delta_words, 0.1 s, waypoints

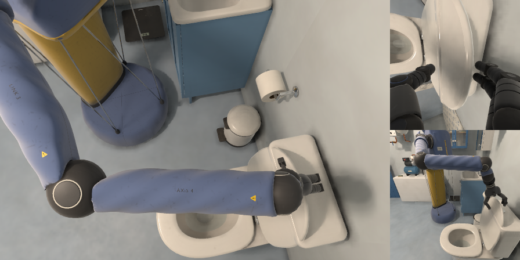R 333 929 125, 41 91 8, 89 -42 16, 89, tips 0 -57 177, 15 55 178, -15 55 178. Camera 1791, 1 94 33, 100 -1 0

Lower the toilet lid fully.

R up 2 away 2 open 1t500500500i500500500m500500500
